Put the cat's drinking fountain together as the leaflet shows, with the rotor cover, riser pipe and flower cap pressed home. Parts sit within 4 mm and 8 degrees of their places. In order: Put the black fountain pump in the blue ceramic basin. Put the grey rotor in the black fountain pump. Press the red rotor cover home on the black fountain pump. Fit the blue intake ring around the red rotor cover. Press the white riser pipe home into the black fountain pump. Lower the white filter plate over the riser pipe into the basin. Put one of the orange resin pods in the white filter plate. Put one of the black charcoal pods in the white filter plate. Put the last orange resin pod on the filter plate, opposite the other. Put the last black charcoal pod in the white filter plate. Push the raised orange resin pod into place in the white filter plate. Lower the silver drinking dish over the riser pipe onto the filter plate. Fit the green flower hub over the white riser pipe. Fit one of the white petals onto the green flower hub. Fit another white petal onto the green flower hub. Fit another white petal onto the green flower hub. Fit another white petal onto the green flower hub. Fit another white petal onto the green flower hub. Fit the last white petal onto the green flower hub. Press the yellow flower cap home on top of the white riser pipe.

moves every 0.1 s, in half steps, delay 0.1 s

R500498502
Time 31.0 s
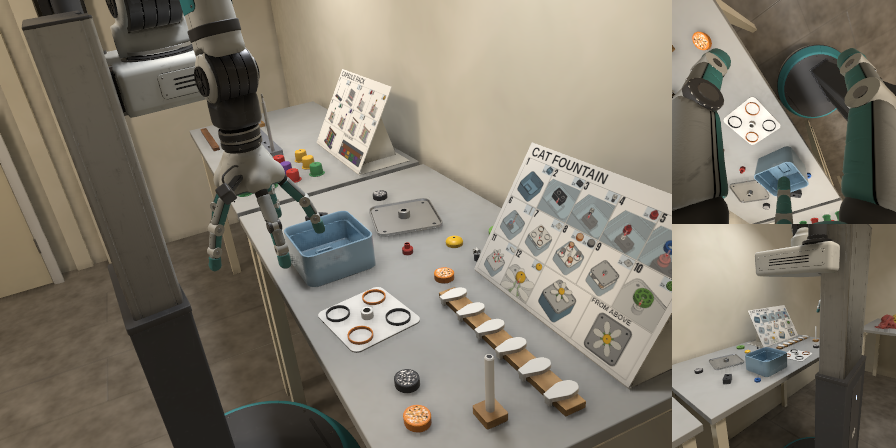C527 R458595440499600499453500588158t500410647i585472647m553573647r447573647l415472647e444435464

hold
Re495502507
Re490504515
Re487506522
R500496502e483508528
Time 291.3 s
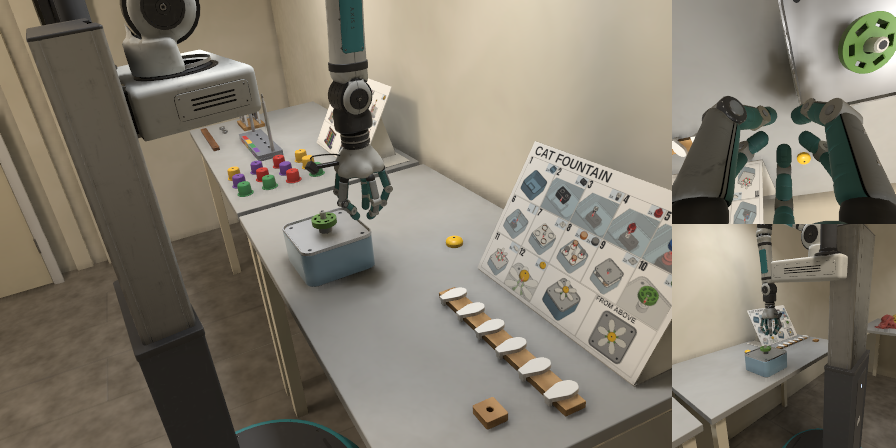C527 R500628519500600501568500573037t500473645i525492645m516521645r484521645l474492645e496463518

R551506460500466500500
R550512457501466498500
R550518457501464498500
R551522458500464500500
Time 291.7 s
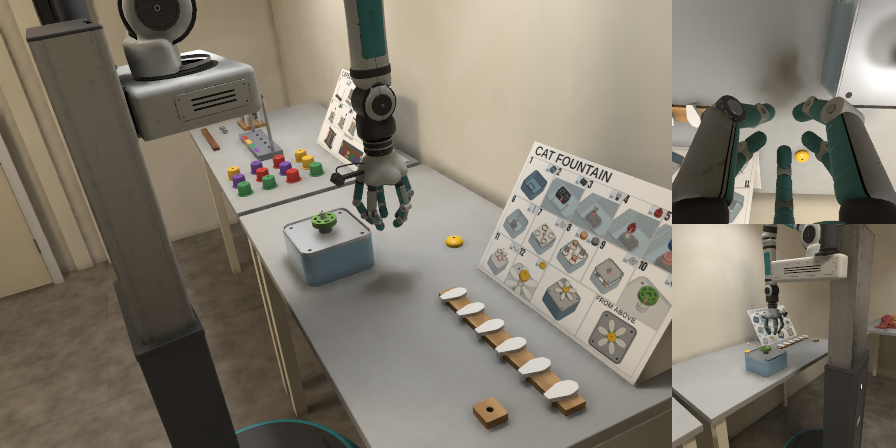C527 R512631509500600500543500590042t500471647i528491646m517524647r483524646l472491646e502467506

R551522458500464500500
R551522458500464500500
R551524458502464501500
R552524456502464501500
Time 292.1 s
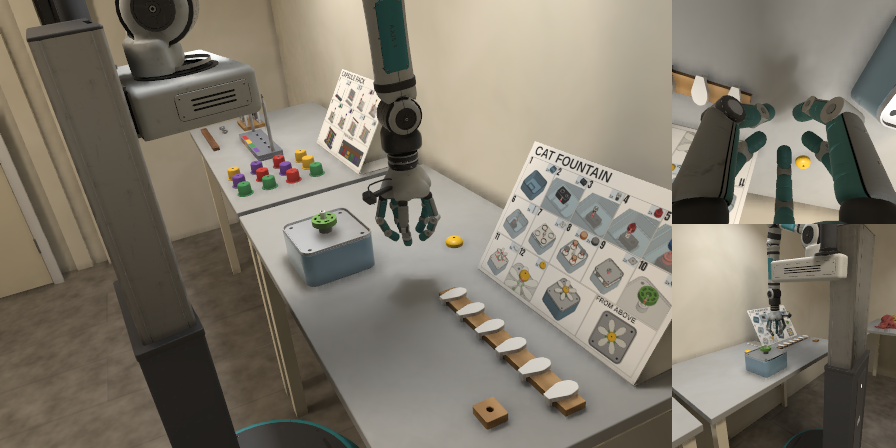C527 R522636501500600500521500598042t500471647i528491646m517524647r483524646l472491646e505472500

R550524455500464500500
R547524458501464498500
R546524460501464498500
R544528462498466499500
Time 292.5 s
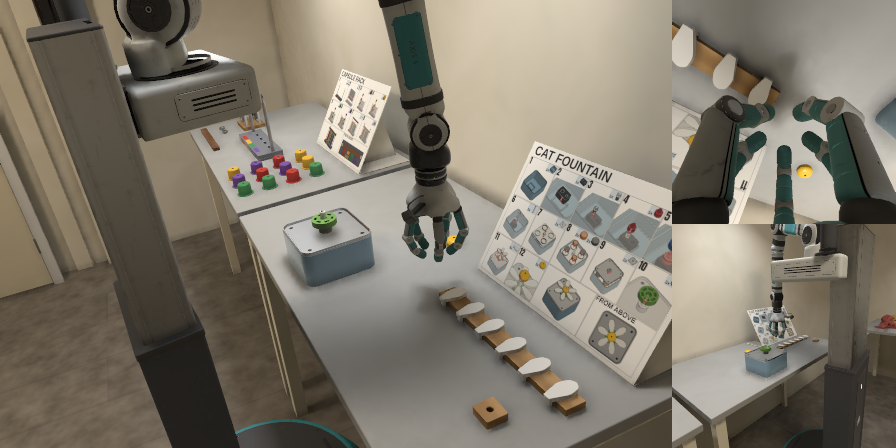C527 R533642492500600501494499600042t500471647i528491646m517524647r483524646l472491646e509479492

R535532469498468499500
R524536478501472498500
R511538487501480498500
R504536495498484499500
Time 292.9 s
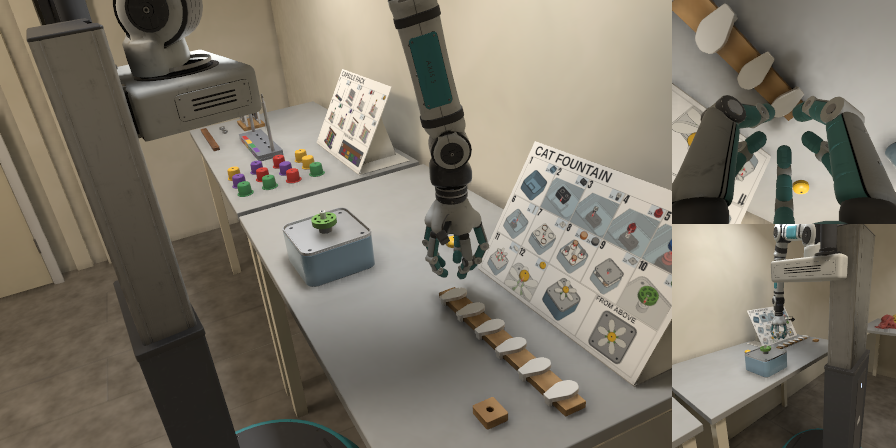C527 R540651485500600501470499595042t500471647i528491646m517524647r483524646l472491646e512490486

R500528500498488499500
R497522501501490498500
R498512499
R498504499
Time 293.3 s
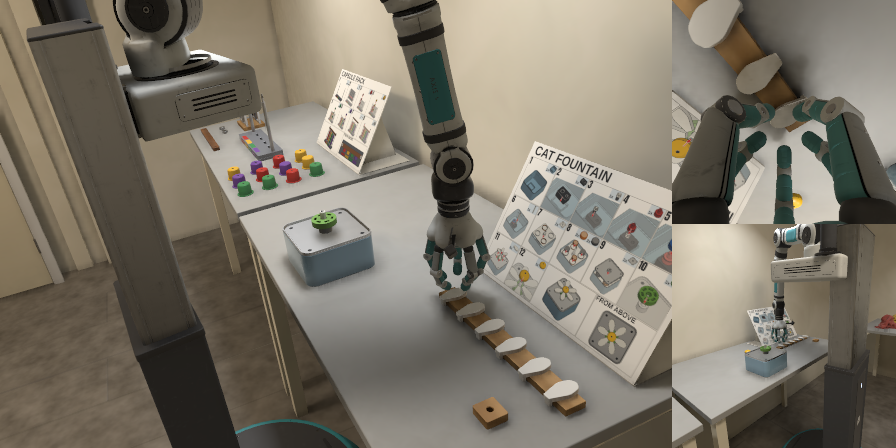C527 R540656485500600500463500593042t500471647i528491646m517524647r483524646l472491646e513495486

hold
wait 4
R497496501
hold
hold
